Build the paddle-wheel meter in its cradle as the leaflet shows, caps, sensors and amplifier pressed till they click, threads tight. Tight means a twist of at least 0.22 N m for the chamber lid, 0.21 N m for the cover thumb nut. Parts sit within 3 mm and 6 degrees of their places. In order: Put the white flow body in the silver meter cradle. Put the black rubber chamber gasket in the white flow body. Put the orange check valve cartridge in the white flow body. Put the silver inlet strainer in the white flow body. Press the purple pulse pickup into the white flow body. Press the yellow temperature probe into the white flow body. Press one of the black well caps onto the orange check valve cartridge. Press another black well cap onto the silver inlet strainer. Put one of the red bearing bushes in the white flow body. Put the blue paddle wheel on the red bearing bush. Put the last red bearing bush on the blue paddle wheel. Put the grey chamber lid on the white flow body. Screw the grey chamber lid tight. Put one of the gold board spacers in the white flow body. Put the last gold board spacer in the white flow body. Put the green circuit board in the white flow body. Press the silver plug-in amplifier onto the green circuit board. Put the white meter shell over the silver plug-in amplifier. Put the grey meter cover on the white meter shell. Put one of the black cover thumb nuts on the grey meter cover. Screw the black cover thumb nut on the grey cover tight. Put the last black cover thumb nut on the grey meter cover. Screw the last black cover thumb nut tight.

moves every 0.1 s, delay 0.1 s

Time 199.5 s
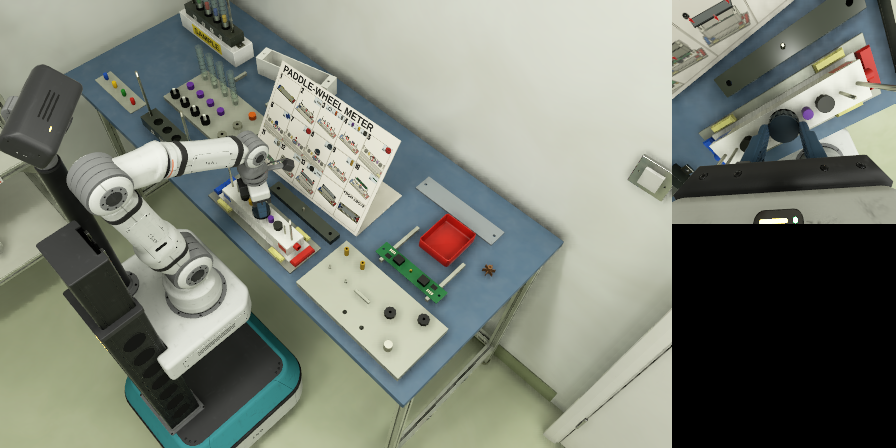C556 R451826486500600500521500402043e390727429

R501500500501558500500
R501500500501558500500
R501500500501558500500
R501500500500558499500
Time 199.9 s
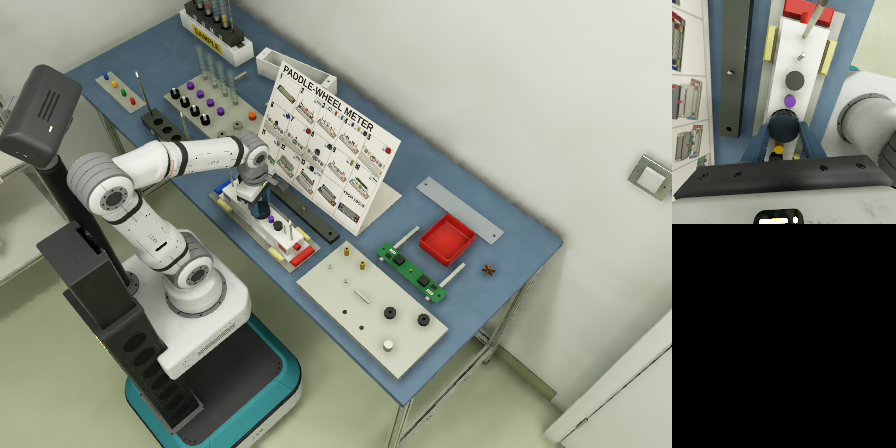C556 R451826486500600500443500418043e390727429

R501500500500558499500
R501500500500558499500
R501500500501559499500
R501500500501559499500
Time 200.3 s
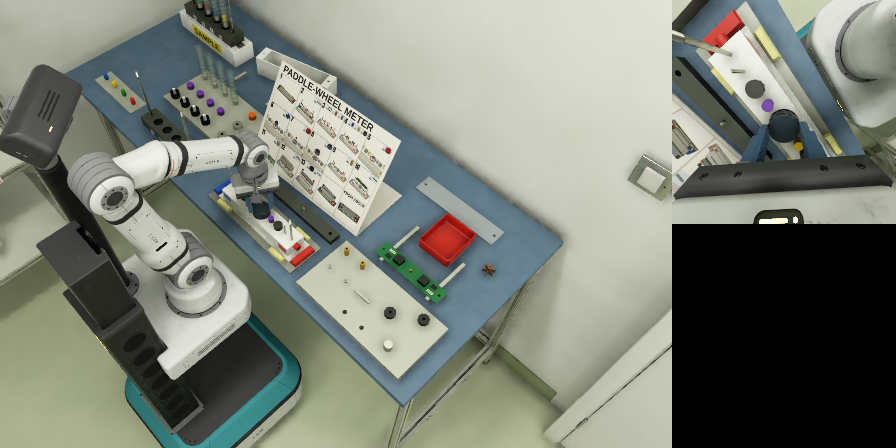C556 R451826486500600500401500487043e390727429

R500500500501558499500
R500500500500558500500
R500500500500558500500
R500500500500558500500
